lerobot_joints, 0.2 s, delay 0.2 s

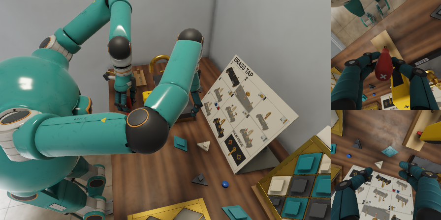R joints 116 55 -68 88 102 -102 -51, 525 -121 222, 0 0 -100, -38 93 0, 59, tips 0 -39 146, 12 37 146, -12 37 146. L joints 140 44 -91 118 -61 72 152, 326 -14 180, -2 -1 -100, 58 81 -2, 19, tips 0 18 145, 12 -19 146, -12 -17 146. Torso joints 423. Base. Camera 342 -656 692, 15 74 -65, 98 -21 -2
{"right_j1.pos": 115.9, "right_j2.pos": 54.5, "right_j3.pos": -67.6, "right_j4.pos": 87.9, "right_j5.pos": 102.5, "right_j6.pos": -101.8, "right_j7.pos": -51.0, "right_grip.pos": 47, "right_thumb_x.pos": 0.0, "right_thumb_y.pos": -38.9, "right_thumb_z.pos": 145.7, "right_index_x.pos": 11.5, "right_index_y.pos": 37.1, "right_index_z.pos": 146.3, "right_middle_x.pos": -11.5, "right_middle_y.pos": 36.9, "right_middle_z.pos": 146.1, "left_j1.pos": 140.0, "left_j2.pos": 44.0, "left_j3.pos": -90.5, "left_j4.pos": 118.3, "left_j5.pos": -61.5, "left_j6.pos": 72.1, "left_j7.pos": 151.7, "left_grip.pos": 15, "left_thumb_x.pos": 0.0, "left_thumb_y.pos": 17.8, "left_thumb_z.pos": 144.8, "left_index_x.pos": 11.5, "left_index_y.pos": -18.8, "left_index_z.pos": 146.4, "left_middle_x.pos": -11.5, "left_middle_y.pos": -16.9, "left_middle_z.pos": 146.1, "t1.pos": 422.9, "forward.pos": 0.0, "left.pos": 0.0, "turn_left.pos": 0.0}

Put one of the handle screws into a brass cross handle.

{"right_j1.pos": 115.8, "right_j2.pos": 54.5, "right_j3.pos": -67.6, "right_j4.pos": 87.9, "right_j5.pos": 102.5, "right_j6.pos": -101.8, "right_j7.pos": -51.0, "right_grip.pos": 47, "right_thumb_x.pos": 0.0, "right_thumb_y.pos": -38.9, "right_thumb_z.pos": 145.7, "right_index_x.pos": 11.5, "right_index_y.pos": 36.8, "right_index_z.pos": 146.4, "right_middle_x.pos": -11.5, "right_middle_y.pos": 36.8, "right_middle_z.pos": 146.2, "left_j1.pos": 142.6, "left_j2.pos": 45.5, "left_j3.pos": -87.5, "left_j4.pos": 115.5, "left_j5.pos": -56.9, "left_j6.pos": 76.6, "left_j7.pos": 149.4, "left_grip.pos": 3, "left_thumb_x.pos": 0.0, "left_thumb_y.pos": -8.3, "left_thumb_z.pos": 131.8, "left_index_x.pos": 11.5, "left_index_y.pos": 4.3, "left_index_z.pos": 137.4, "left_middle_x.pos": -11.5, "left_middle_y.pos": 2.1, "left_middle_z.pos": 138.1, "t1.pos": 422.9, "forward.pos": 0.0, "left.pos": -0.1, "turn_left.pos": 0.0}
